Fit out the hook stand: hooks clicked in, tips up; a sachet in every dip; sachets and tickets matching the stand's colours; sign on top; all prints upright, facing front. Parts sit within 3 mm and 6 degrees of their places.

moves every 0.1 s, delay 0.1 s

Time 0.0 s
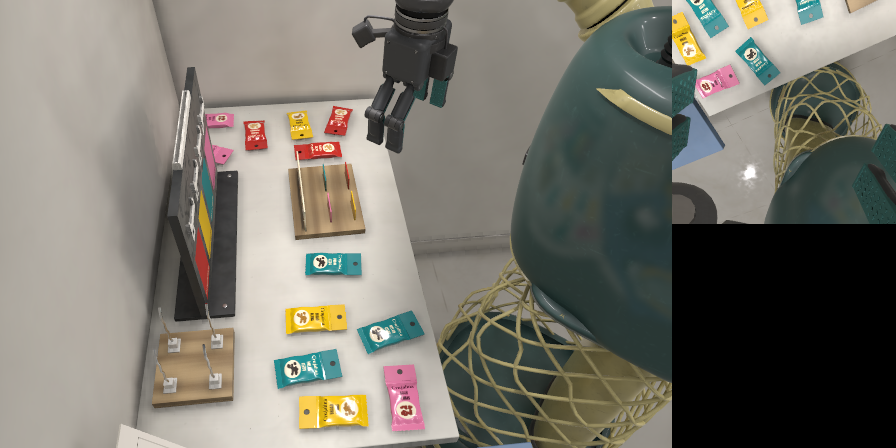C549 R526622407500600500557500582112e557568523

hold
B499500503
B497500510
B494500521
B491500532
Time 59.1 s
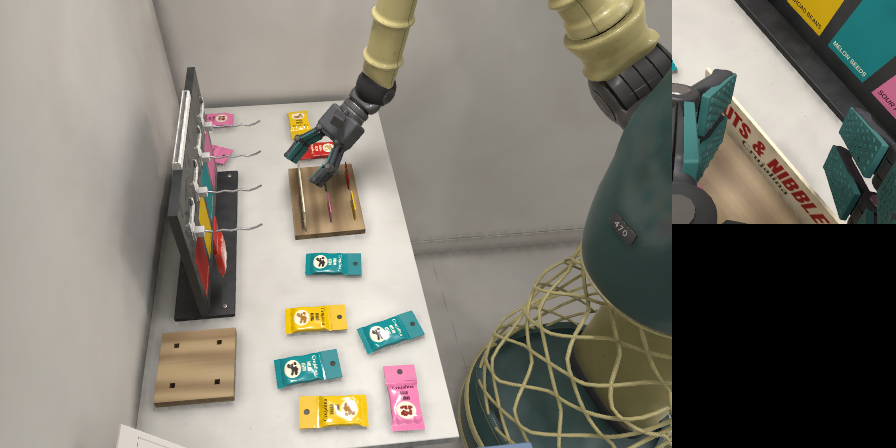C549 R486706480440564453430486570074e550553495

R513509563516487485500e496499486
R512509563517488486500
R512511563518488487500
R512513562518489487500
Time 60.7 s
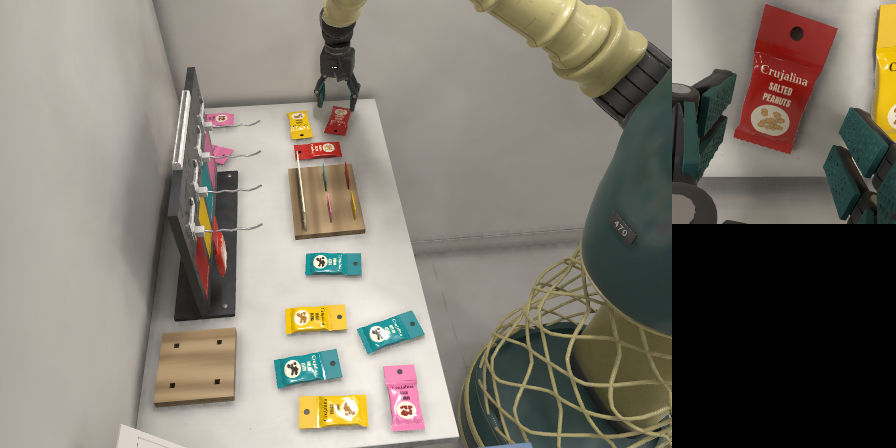C549 R502721555500600500402500520074e526578474

R506526499
R505528500
R502522500500500500471
R500511499
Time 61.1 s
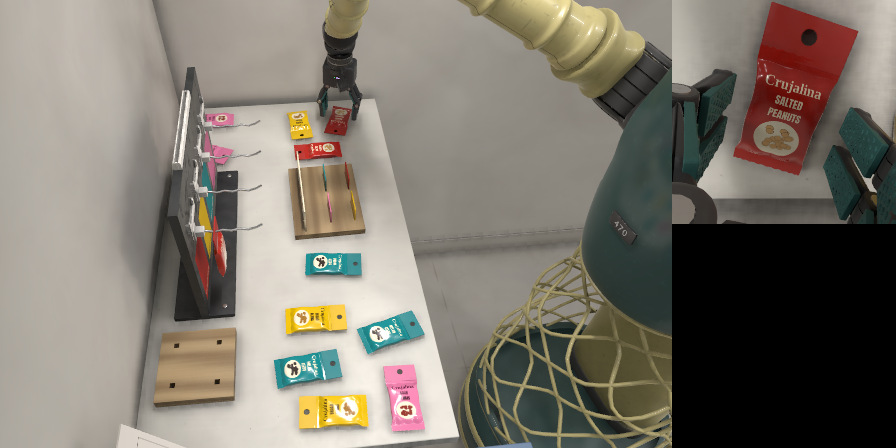C549 R503730555500600500402500520074e523584478

hold
hold
R501499500
hold
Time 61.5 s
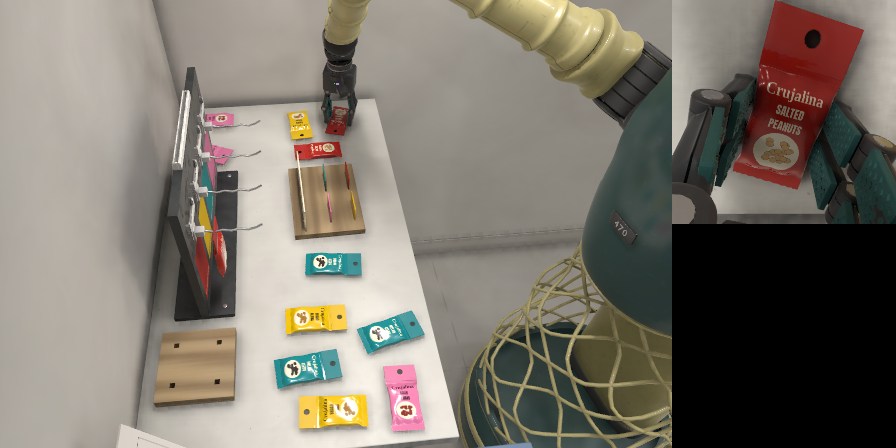C549 R503732555500600500402500520048e523584478

R500500500500500500497
hold
hold
R500485498e506488497
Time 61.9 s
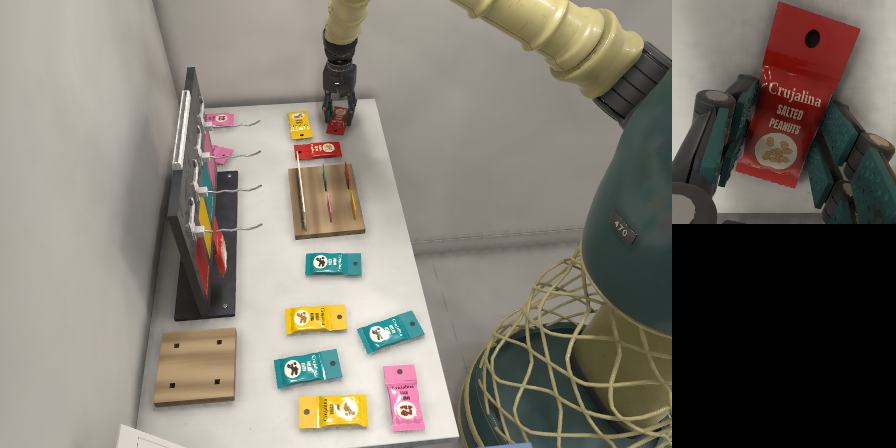C549 R503732555500600500402500520046e523584478

R500471492498501501500e512478491
R497466473493505504500e517470489
R494470453488509506500e520467492
R492475444485511506500e523465496
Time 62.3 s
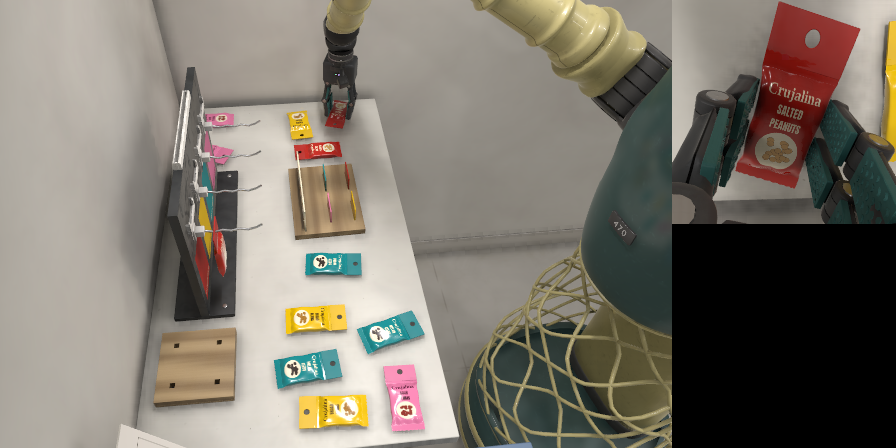C549 R502721547496600493403498525046e530572474

R492478442484512507500
R491478441483512507500
R491478440483512507500e526470507
R491479439483512508500
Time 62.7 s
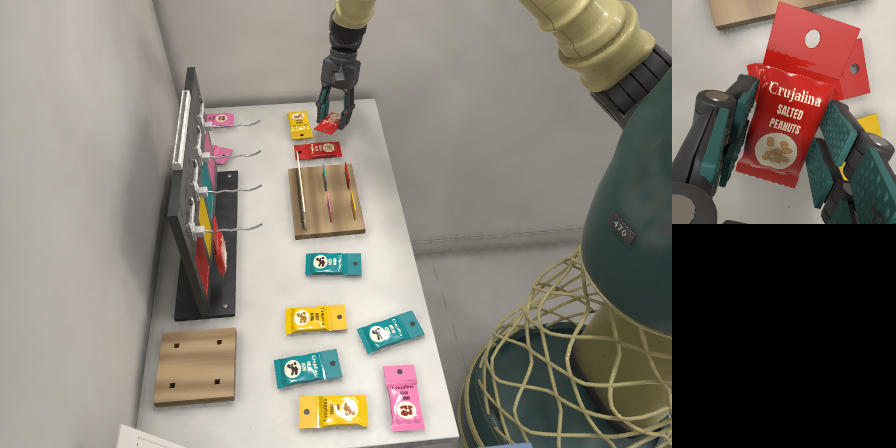C549 R498710518481593470411496545046e541558474

R491480439483512510500
R490483439483513511500
R489485439484514512500
R488487440485514513500
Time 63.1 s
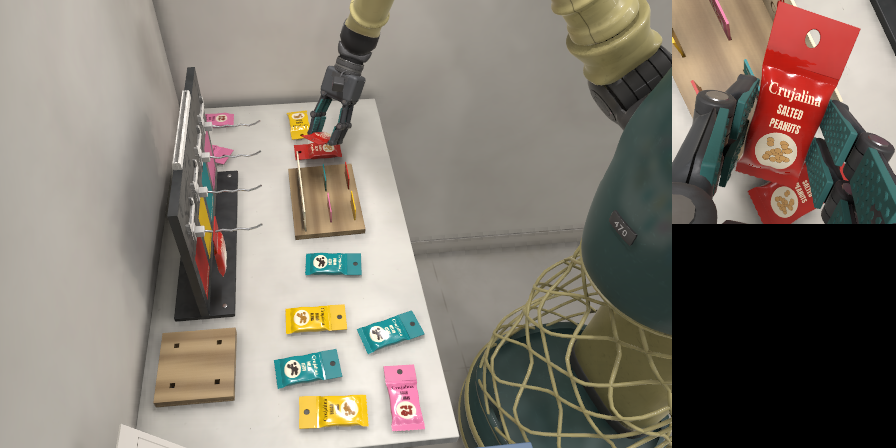C549 R494703495462581456420495560046e552548482

R488490441485514514500
R488493443486514515500e496504507
R488496446488514515500e485511489
R488498447490515516500e477517478
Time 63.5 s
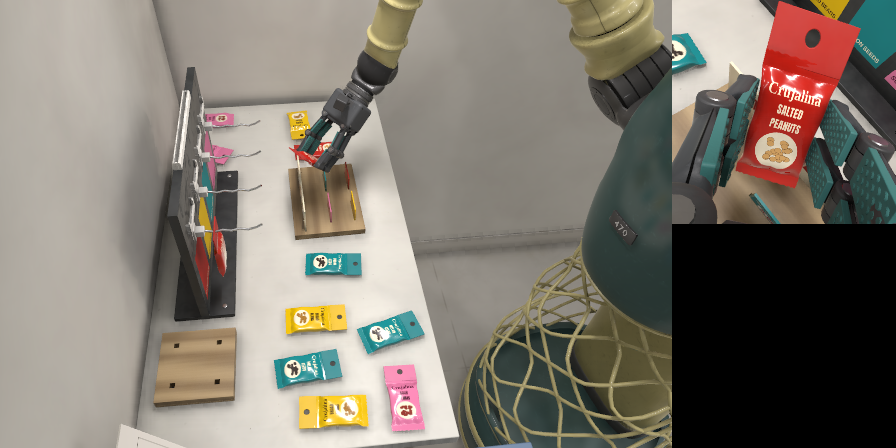C549 R488699467434559453438494578046e552548483

R488500448490516517500e470524471
R487502447490517518500e464532466
R486504444489518520500e459542462
R486504442489518521500
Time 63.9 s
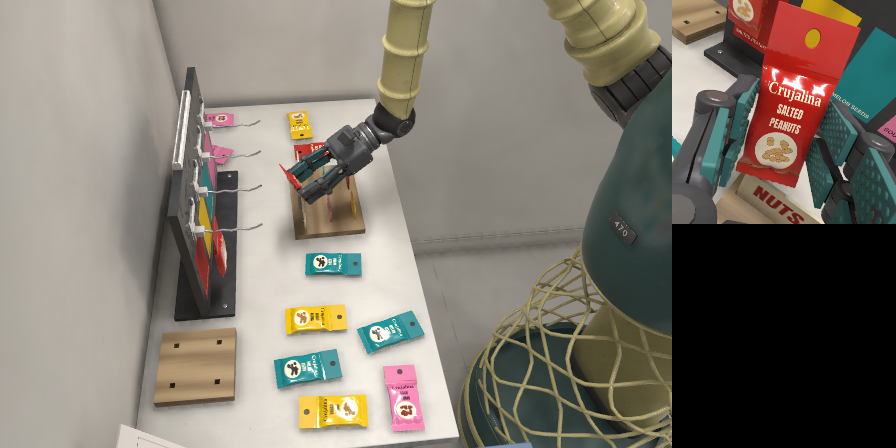C549 R483699447414536463458493591046e538561468

R486505442490518521500
R488504448491517519500
R492504461493513514500
R496503474495509510500
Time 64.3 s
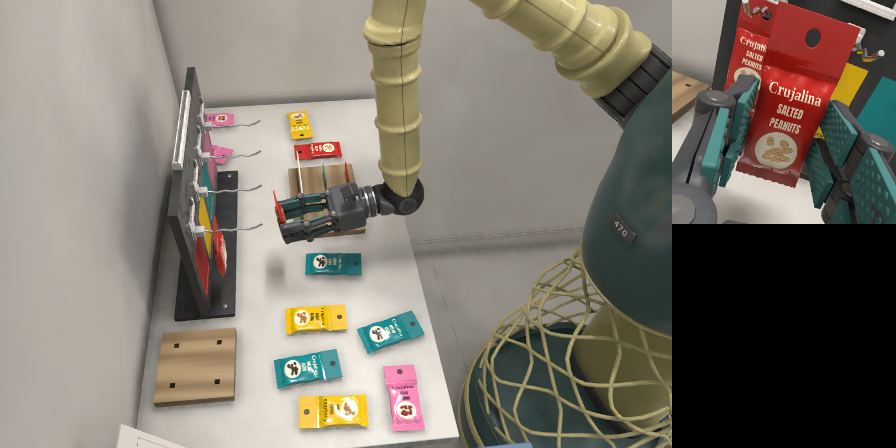C549 R477701423401505486486499599046e524580454

R499501488
hold
R500500499
R500500499
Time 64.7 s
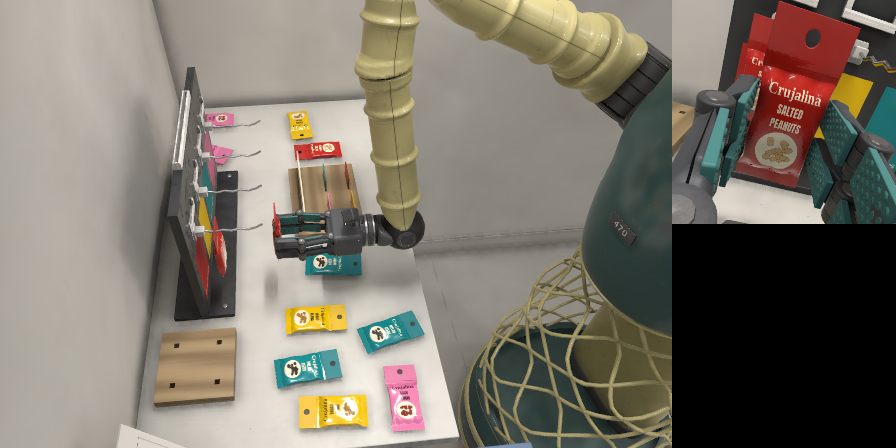C549 R476701420401500490490500599046e522584451

hold
hold
R500497493
R499494482
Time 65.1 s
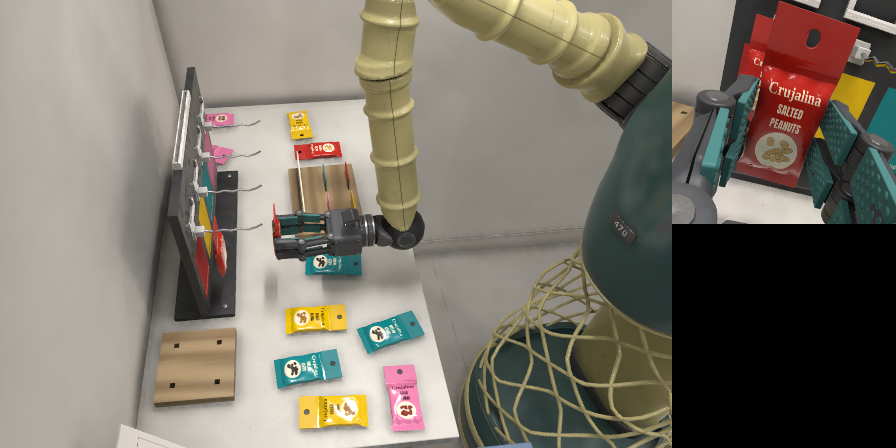C549 R476701419401500490490500599046e523584450

R497495482
R493499491
R490501498
R487502500
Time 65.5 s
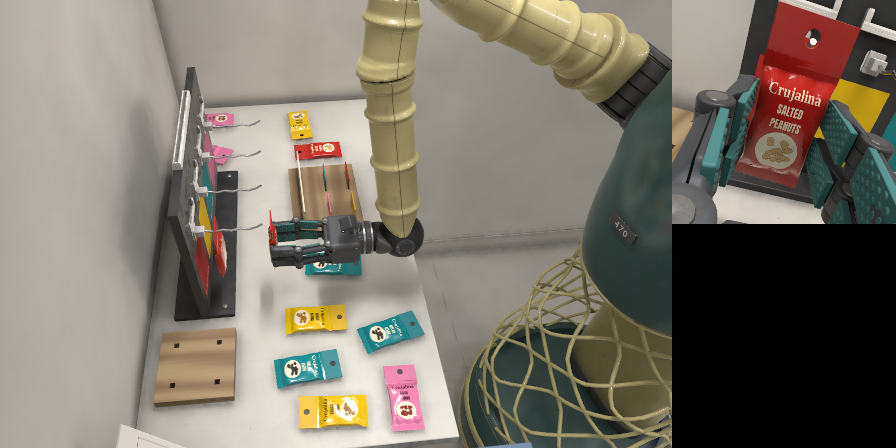C549 R473700414401500490490500599046e523583448

R487503499
R488505498
R487506498
R485505498
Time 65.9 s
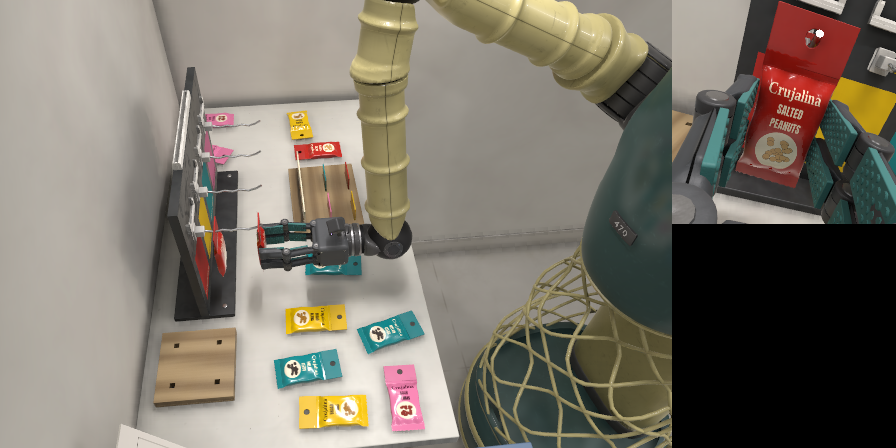C549 R467702413401500490490500599046e522585448

R484502498
R484498499
R483498499
R484501498
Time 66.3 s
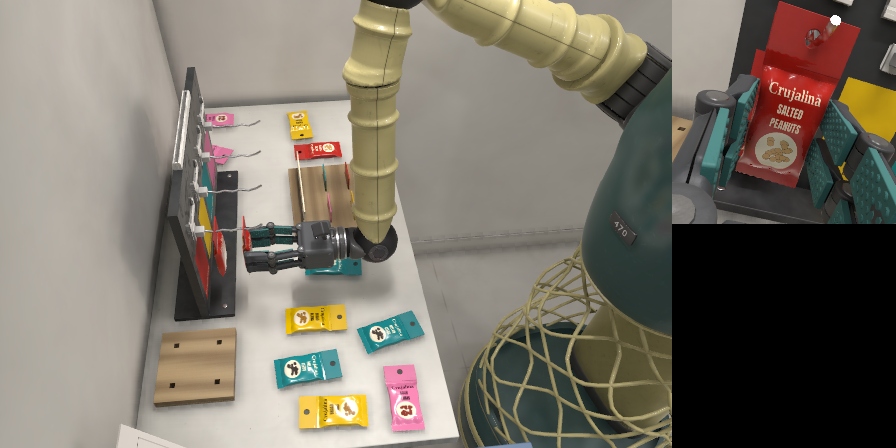C549 R461702413401500490490500599046e522586449

R489504498
R496503499
R500501500
hold
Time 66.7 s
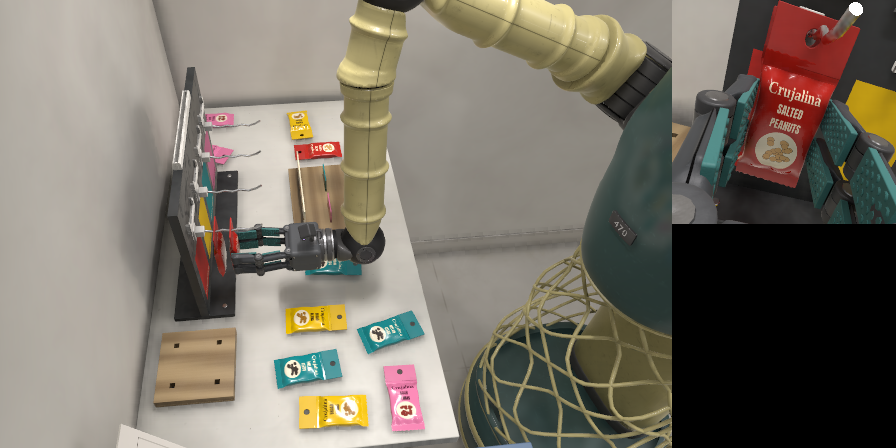C549 R457704412401500490490500599046e521587448

hold
R500501500500500499524
hold
hold
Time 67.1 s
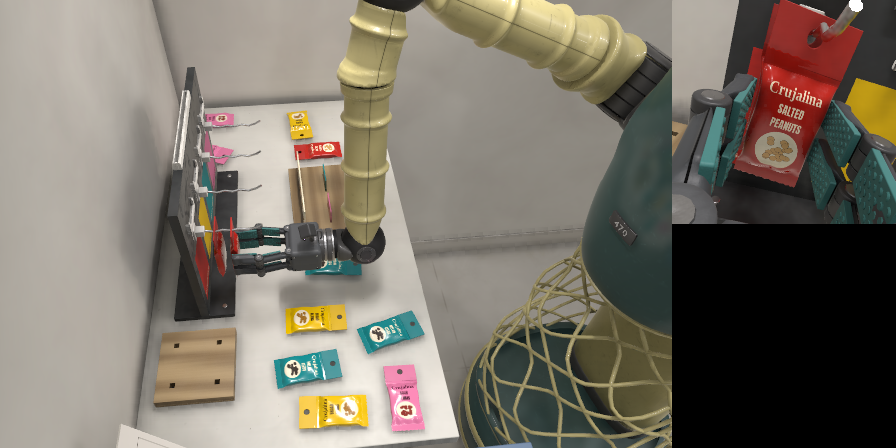C549 R457704412401501490490501599070e521587449

hold
R505499500
R520499501
R532500501503498499504
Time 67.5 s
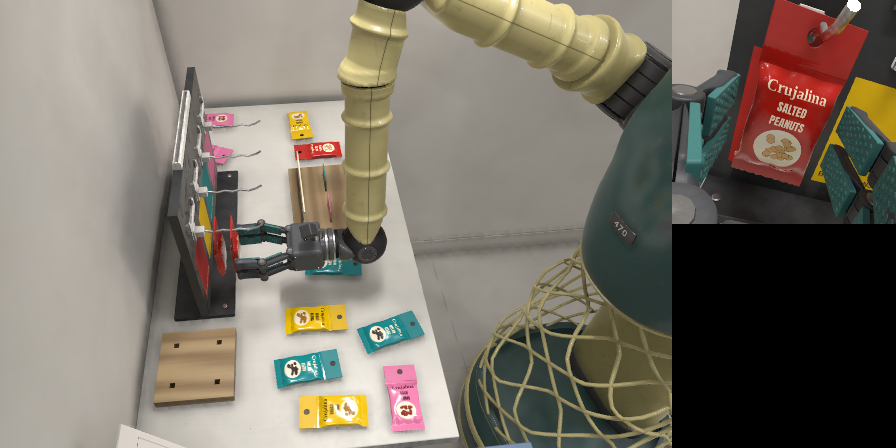C549 R461704413401501490490500599070e522587448

R535503496511492495500
R531505490519487492500
R522506486523484490500
R514507485524482488500
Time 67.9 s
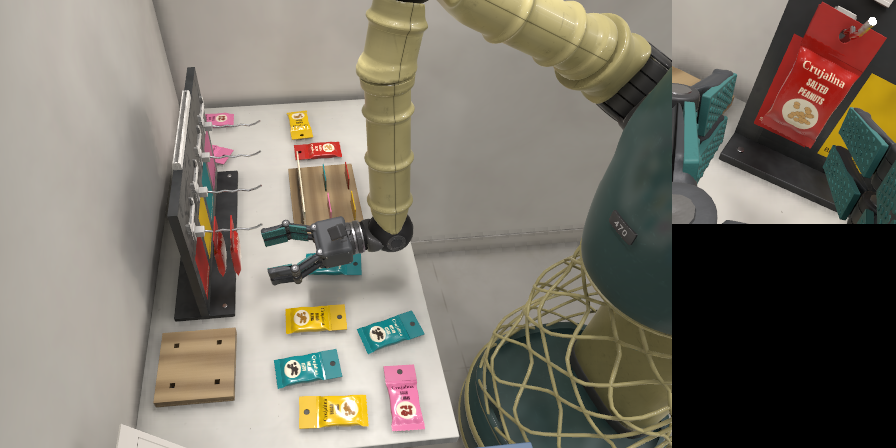C549 R474706408406519472468475591074e528577439

R511507485525482487500
R512507485525482488500
R512507485525482488500e530472477
R512507485525482487500
